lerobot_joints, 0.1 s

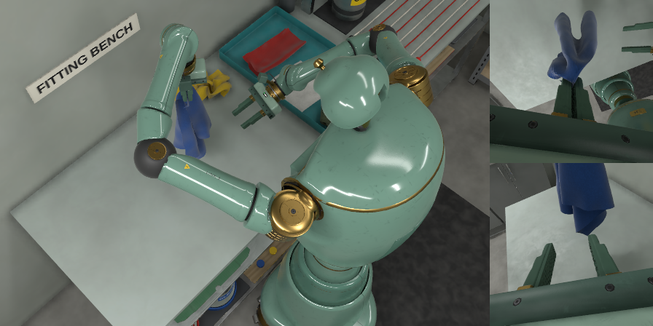R joints 63 47 -88 110 91 -16 -24, 477 -26 990, 27 87 -42, 95 -30 0, 47. L joints 114 28 -90 87 149 -123 64, 527 131 1213, -1 0 -100, -63 -78 0, 3. Torso joints 398. Base. Camera -156 644 2330, 33 -36 -87, -73 -68 1
{"right_j1.pos": 63.4, "right_j2.pos": 46.9, "right_j3.pos": -88.0, "right_j4.pos": 110.3, "right_j5.pos": 90.8, "right_j6.pos": -15.9, "right_j7.pos": -23.7, "right_grip.pos": 42, "left_j1.pos": 114.1, "left_j2.pos": 28.2, "left_j3.pos": -89.9, "left_j4.pos": 87.2, "left_j5.pos": 148.6, "left_j6.pos": -123.4, "left_j7.pos": 64.3, "left_grip.pos": 3, "t1.pos": 398.1, "forward.pos": 0.0, "left.pos": 0.0, "turn_left.pos": 0.0}

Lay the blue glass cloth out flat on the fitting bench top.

{"right_j1.pos": 63.9, "right_j2.pos": 46.5, "right_j3.pos": -88.5, "right_j4.pos": 108.8, "right_j5.pos": 98.0, "right_j6.pos": -16.5, "right_j7.pos": -30.9, "right_grip.pos": 42, "left_j1.pos": 112.5, "left_j2.pos": 28.6, "left_j3.pos": -87.5, "left_j4.pos": 88.0, "left_j5.pos": 148.5, "left_j6.pos": -125.4, "left_j7.pos": 57.1, "left_grip.pos": 4, "t1.pos": 398.3, "forward.pos": -0.1, "left.pos": 0.1, "turn_left.pos": 0.0}
